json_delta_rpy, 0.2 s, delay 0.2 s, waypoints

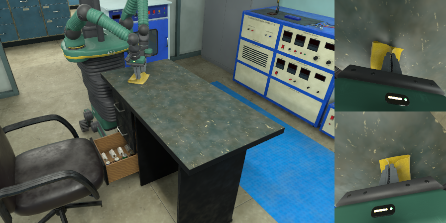R 503 58 645, -11 13 -99, -71 -71 -1, 3. L 423 139 645, 13 -13 -98, 72 70 0, 3. Base. Camera 1894 -593 1370, -71 45 -55, 53 85 0

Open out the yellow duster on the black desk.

{"right": {"position": {"x": 0.0, "y": 0.3, "z": 2.5}, "rotation": {"roll": -0.1, "pitch": 0.4, "yaw": -0.1}, "grip": 0.00}, "left": {"position": {"x": 0.3, "y": 0.4, "z": 1.8}, "rotation": {"roll": 0.1, "pitch": 0.5, "yaw": -0.8}, "grip": 0.00}, "base": {"forward": 0.0, "left": -0.4, "turn_left": 0.0}}
